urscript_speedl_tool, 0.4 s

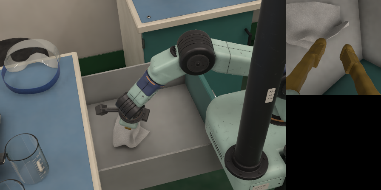R -86 793 709, -5 81 59, 33 -54 77, 26. Camera 889, -5 71 70, 100 7 0

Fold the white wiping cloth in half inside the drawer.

speedl(in_tool([-0.005, 0.008, -0.020, 0.13, -0.20, -0.38]), a=5)
rq_move(189)
